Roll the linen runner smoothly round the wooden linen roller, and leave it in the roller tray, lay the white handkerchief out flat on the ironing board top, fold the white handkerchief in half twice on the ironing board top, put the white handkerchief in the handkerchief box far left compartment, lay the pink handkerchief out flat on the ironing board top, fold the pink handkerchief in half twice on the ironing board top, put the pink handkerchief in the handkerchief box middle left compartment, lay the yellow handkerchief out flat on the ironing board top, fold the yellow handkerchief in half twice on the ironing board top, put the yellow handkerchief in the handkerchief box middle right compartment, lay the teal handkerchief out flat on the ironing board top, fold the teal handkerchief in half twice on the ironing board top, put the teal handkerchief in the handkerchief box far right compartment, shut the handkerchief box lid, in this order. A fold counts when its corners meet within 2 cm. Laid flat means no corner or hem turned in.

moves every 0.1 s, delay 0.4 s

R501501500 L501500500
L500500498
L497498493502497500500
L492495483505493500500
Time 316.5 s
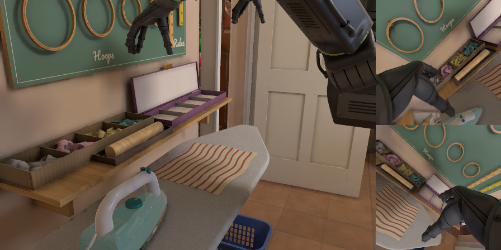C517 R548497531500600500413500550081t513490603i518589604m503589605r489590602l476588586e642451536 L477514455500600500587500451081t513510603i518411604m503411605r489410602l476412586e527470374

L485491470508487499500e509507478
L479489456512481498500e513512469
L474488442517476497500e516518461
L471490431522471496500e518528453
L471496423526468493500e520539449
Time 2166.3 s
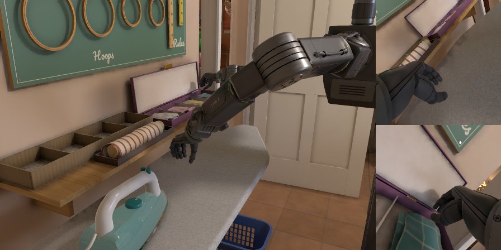C517 R518581681457582538440442555010t513528604i518551606m503551605r489551602l477553592e620548622 L497600490497599515560514421026t512480604i518441605m503441605r489441602l476440592e546517415

R501507503499501499500
R501507502
R501507502
R501508501
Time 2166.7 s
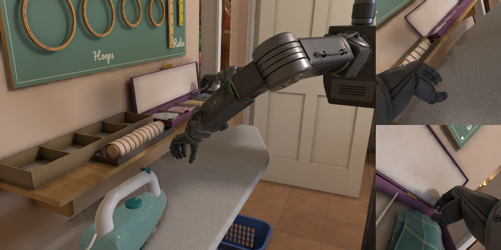C517 R518583682458582539440443556010t513528604i518551606m503551605r489551602l477553592e618548621 L497600490497599515560514421026t512480604i518441605m503441605r489441602l476440592e546517415

R502508501
R501508501
R502508502
R501508501
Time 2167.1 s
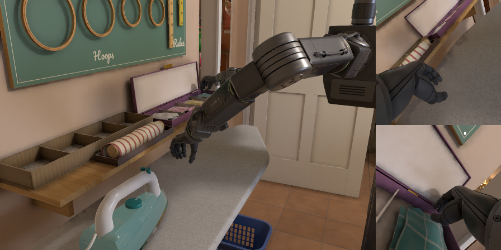C517 R518585683459583538440444557010t513528604i518551606m503551605r489551602l477553592e616548620 L497600490497599515560514421026t512480604i518441605m503441605r489441602l476440592e546517415

R501508501
R501507500
R501505500
R500503499
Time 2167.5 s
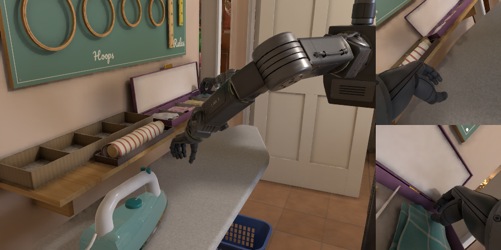C517 R518587684459583538440444557010t513528604i518551606m503551605r489551602l477553592e615549619 L497600490497599515560514421026t512480604i518441605m503441605r489441602l476440592e546517415

R500502498
R499501497
R499501496
R499500494
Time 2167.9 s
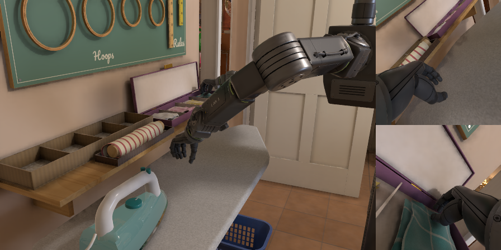C517 R518589684459583538440444557010t513528604i518551606m503551605r489551602l477553592e614550618 L497600490497599515560514421026t512480604i518441605m503441605r489441602l476440592e546517415

R498500493
R499500493
R498500494
R498500494
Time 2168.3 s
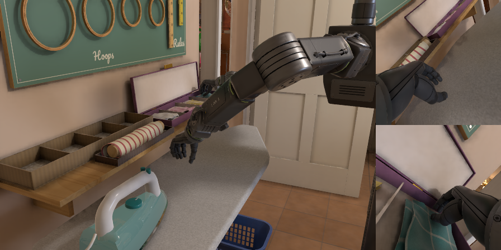C517 R517590683459583538440444557010t512528604i518551606m503551605r489551602l477553592e613550618 L497600490497599515560514421026t512480604i518441605m503441605r489441602l476440592e546517415

R499500495
R500498496
R501496498
R501493499
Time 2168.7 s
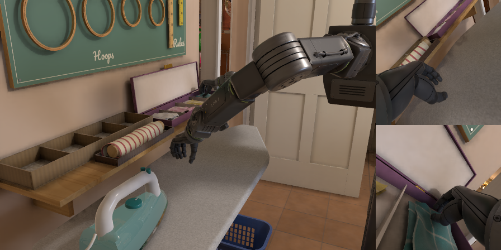C517 R517590681459583538440444557010t513528604i518551606m503551605r489551602l477553592e614551618 L497600490497599515560514421026t512480604i518441605m503441605r489441602l476440592e546517415

R501492499
R501491499
R501491500
R502491500
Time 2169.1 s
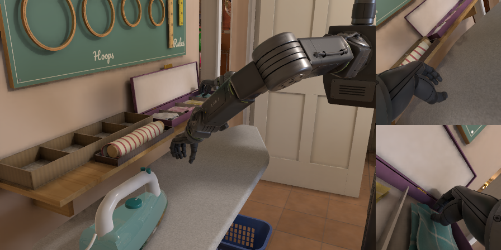C517 R516589680459583538440444557010t513528604i518551606m503551605r489551602l477553592e614551618 L497600490497599515560514421026t512480604i518441605m503441605r489441602l476440592e546517415

R501492499
R501492497
R501493496
R501493496
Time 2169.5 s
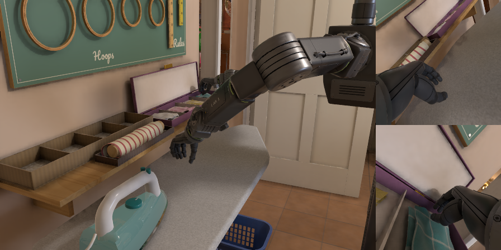C517 R516586680459583538440444557010t513528604i518551606m503551605r489551602l477553592e616550619 L497600490497599515560514421026t512480604i518441605m503441605r489441602l476440592e546517415

R501494495e504496504
R501494495
R501494494
R501495494
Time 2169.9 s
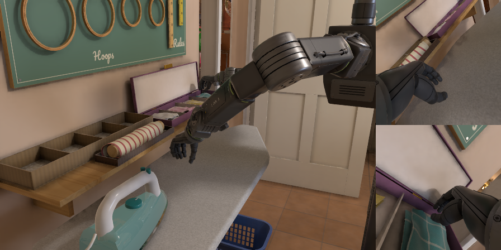C517 R516584680459583538440444557010t513528604i518551606m503551605r489551602l477553592e616549620 L497600490497599515560514421026t512480604i518441605m503441605r489441602l476440592e546517415

R501494494
R501495494
R501495494
R501495494
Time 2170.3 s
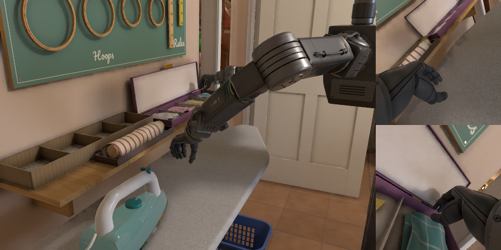C517 R516582678459583538440444557010t513528604i518551606m503551605r489551602l477553592e618548621 L497600490497599515560514421026t512480604i518441605m503441605r489441602l476440592e546517415

R501495493
R501495493
R501495493
R501495493
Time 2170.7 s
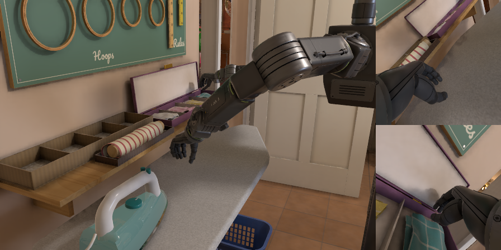C517 R516580676459583538440444557010t513528604i518551606m503551605r489551602l477553592e619548622 L497600490497599515560514421026t512480604i518441605m503441605r489441602l476440592e546517415

R501495493
R501495493
R501495493
R501496493
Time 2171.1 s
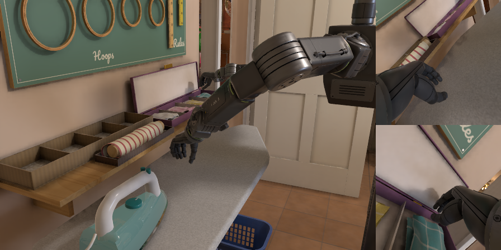C517 R516579674459583538440444557010t513528604i518551606m503551605r489551602l477553592e620548623 L497600490497599515560514421026t512480604i518441605m503441605r489441602l476440592e546517415

R501496494
R500496493
R500496494
R500496493
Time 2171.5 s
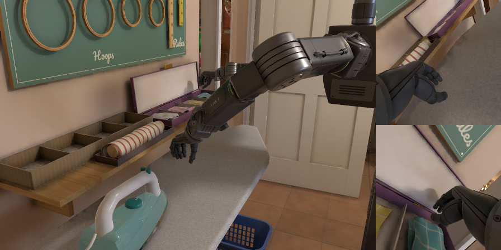C517 R516577672459583538440444557010t513528604i518551606m503551605r489551602l477553592e621548623 L497600490497599515560514421026t512480604i518441605m503441605r489441602l476440592e546517415

R500496494
hold
hold
hold
